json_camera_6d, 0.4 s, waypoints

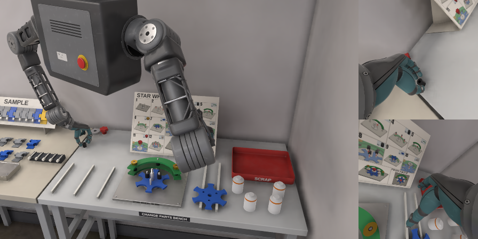R 92 115 1297, 1 88 48, 63 -38 68, 96, tips 15 -9 124, 23 103 125, 6 104 125, -10 40 66. L -485 116 1566, 0 88 48, -62 38 -69, 25, tips 15 -26 124, 24 -67 126, 7 -67 126, -10 -40 66. Base. Camera 860, 0 -88 -48
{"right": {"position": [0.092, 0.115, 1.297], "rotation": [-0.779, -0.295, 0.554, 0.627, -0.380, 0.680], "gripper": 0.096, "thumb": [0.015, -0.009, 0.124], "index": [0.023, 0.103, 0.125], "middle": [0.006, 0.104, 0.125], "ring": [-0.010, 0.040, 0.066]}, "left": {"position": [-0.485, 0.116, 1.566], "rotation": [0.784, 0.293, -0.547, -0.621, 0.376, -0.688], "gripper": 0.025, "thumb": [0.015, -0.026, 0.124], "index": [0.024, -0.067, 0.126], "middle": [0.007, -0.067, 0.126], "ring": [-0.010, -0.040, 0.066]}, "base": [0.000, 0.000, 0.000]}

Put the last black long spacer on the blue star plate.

{"right": {"position": [0.091, 0.115, 1.297], "rotation": [-0.779, -0.295, 0.554, 0.627, -0.380, 0.680], "gripper": 0.096, "thumb": [0.015, -0.009, 0.124], "index": [0.023, 0.103, 0.125], "middle": [0.006, 0.104, 0.125], "ring": [-0.010, 0.040, 0.065]}, "left": {"position": [-0.485, 0.123, 1.570], "rotation": [0.784, 0.294, -0.547, -0.621, 0.375, -0.688], "gripper": 0.009, "thumb": [0.015, -0.033, 0.124], "index": [0.024, -0.056, 0.126], "middle": [0.006, -0.057, 0.126], "ring": [-0.010, -0.040, 0.065]}, "base": [0.000, 0.000, 0.000]}
